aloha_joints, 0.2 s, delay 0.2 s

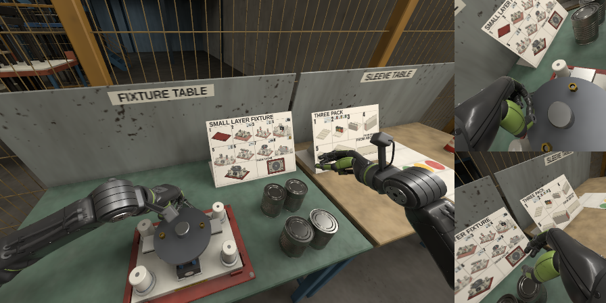R joints 14 51 4 126 41 -68 90, 514 -307 238, 55 60 -57, 74 -68 0, 23, tips 15 28 124, 24 66 126, 6 65 125, -10 41 66, -21 39 59. L joints 46 54 -48 136 47 -84 49, 403 159 129, 1 -3 -100, -95 32 -2, 0, tips 17 -41 107, 20 -51 108, 6 -43 72, -10 -40 64, -21 -39 58. Torso joints 439. Base. Camera 109 -1 583, 80 0 -60, 0 -100 0
[0.801, 0.938, -0.840, 2.371, 0.812, -1.464, 0.849, 0.00, 0.017, -0.041, 0.107, 0.020, -0.051, 0.108, 0.006, -0.043, 0.072, -0.010, -0.040, 0.064, -0.021, -0.039, 0.058, 0.245, 0.898, 0.072, 2.191, 0.720, -1.192, 1.567, 0.24, 0.015, 0.028, 0.124, 0.024, 0.066, 0.126, 0.006, 0.065, 0.125, -0.010, 0.041, 0.066, -0.021, 0.039, 0.059, 0.439, 0.000, 0.000, 0.000]

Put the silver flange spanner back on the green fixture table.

[0.781, 0.937, -0.851, 2.366, 0.788, -1.449, 0.847, 0.00, 0.018, -0.048, 0.102, 0.021, -0.044, 0.103, 0.006, -0.043, 0.067, -0.010, -0.040, 0.059, -0.020, -0.039, 0.055, 0.244, 0.898, 0.073, 2.192, 0.720, -1.192, 1.567, 0.24, 0.015, 0.028, 0.124, 0.024, 0.066, 0.125, 0.007, 0.066, 0.125, -0.010, 0.041, 0.066, -0.022, 0.039, 0.059, 0.439, 0.000, 0.000, 0.000]
